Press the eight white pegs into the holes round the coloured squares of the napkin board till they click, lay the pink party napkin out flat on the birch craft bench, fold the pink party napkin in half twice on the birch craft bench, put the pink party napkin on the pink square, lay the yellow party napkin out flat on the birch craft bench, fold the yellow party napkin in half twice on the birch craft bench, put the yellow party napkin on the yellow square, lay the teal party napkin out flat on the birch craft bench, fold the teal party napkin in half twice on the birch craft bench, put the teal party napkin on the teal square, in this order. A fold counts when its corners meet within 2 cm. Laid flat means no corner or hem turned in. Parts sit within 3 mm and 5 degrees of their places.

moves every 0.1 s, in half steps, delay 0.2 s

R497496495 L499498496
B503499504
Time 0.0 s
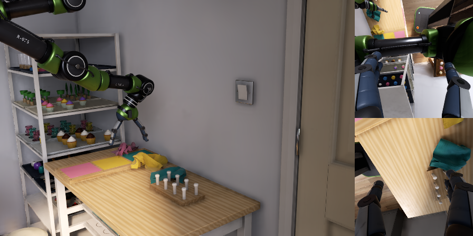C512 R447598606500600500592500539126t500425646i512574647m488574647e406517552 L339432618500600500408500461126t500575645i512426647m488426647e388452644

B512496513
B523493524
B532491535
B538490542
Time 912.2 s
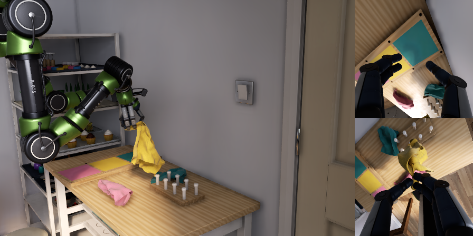C512 R456574570514598513516511402000t500489646i512506647m488504647e392573511 L439605696500600500600500500049t500534645i512467646m488467646e361560634

R563502421502522502500 L476492509
R563502419500524502500 L473492511
R563502419500524502500 L474494509500502500500
R563508421500524502500 L474496509500504500500
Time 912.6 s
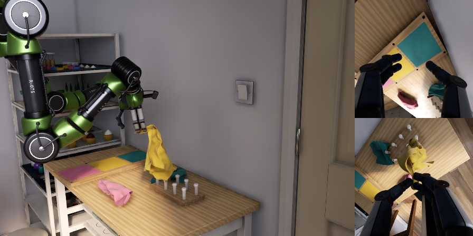C512 R467574558514598513503513401000t500489646i512506647m488504647e394573512 L435604698501600500600499497050t500534645i512467646m488467646e359561635

R564516425500522502500 L474496509
R564532433497520504500 L473496511500504500500
R567544442497520505500 L473496511
R567552450496518507500 L475494511500504502500
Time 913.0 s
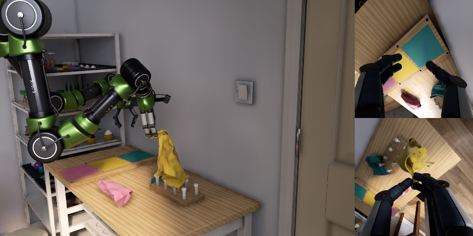C512 R478576545514598511489513401000t500489646i512506647m488504647e399573512 L430603699501600500600499495050t500534645i512467646m488467646e357561635

R566556454496518507500 L473494511
R562560455495518507500 L473494511
R551568457495518507500 L473496511500502500500
R525576466495510507500 L473494511500504500500
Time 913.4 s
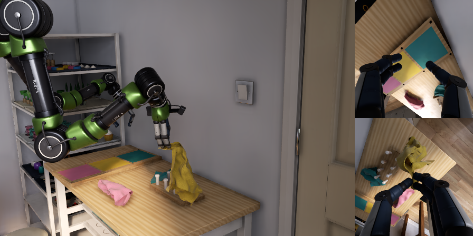C512 R490584536510599509478511403000t500489646i512506647m488504647e405573512 L426603701500600500600500493050t500534645i512467646m488467646e355561636

R496584477495502505500 L473492511
R474588487495496505500 L473492511500504500500
R462590495495494505500 L471492511
R458590498495494505500 L471494511500504500500
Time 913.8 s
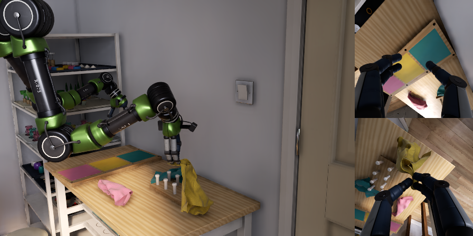C512 R496597530506600505471506405000t500489646i512506647m488504647e406573511 L422602703500600500600500492050t500534645i512467646m488467646e354562636

R455588499495494505500 L471494511
R451586499495492503500 L473494511
R447586502497492504500 L474492509500504500500
R438580504497492504500 L473492511
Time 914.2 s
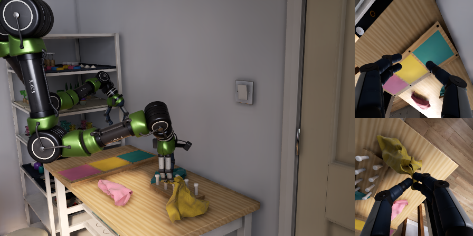C512 R489612529503600502474503403000t500489646i512506647m488504647e398573511 L418601705500600500599500490050t500534645i512467646m488467646e352562637

R431574509498492502500 L473492511
R426566512500492502500 L473494511500502500500
R424562513500492500500 L473494511500504500500
R423560517500492500500 L473496511
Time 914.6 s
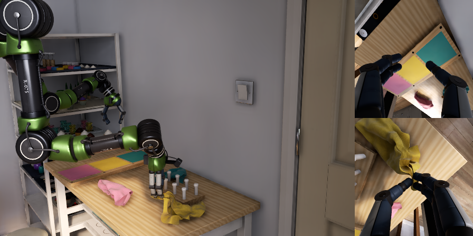C512 R480626530501600500479500402000t500489646i512506647m488504647e389573511 L413600707500600500599500488050t500534645i512467646m488467646e351562638

R425560518500492500500 L476496509500504500500
R434552515500492500500 L478496508
R447540512 L482496507
R466524506 L489496502
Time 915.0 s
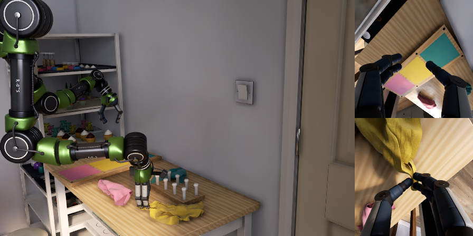C512 R467636533500600500483500401000t500489646i512506647m488504647e378572511 L409600709500600500599500486050t500534645i512467646m488467646e349562638

hold
hold
L498498498
hold
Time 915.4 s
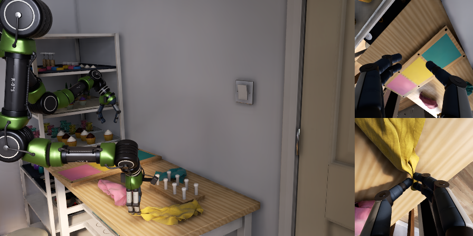C512 R460642534500600500486500401000t500489646i512506647m488504647e373571510 L407599710500600500599500486050t500534645i512467646m488467646e348562639

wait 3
R499498496
R497496495
hold
hold
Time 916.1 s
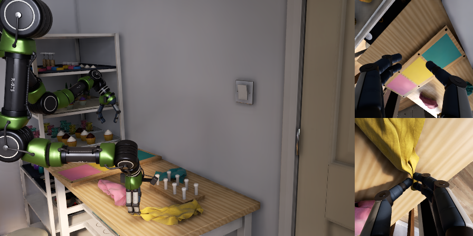C512 R460642534500600500486500401000t500489646i512506647m488504647e373571510 L407599710500600500599500486050t500534645i512467646m488467646e348562639

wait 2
Ri500473484m500472483
Rt500526484i500481488m500481488
Rt500502495i500503497m500504497
Rt500481499i500522499m500523499
Rt500475501i500526500m500529500
Rt500475502i500525501m500527501
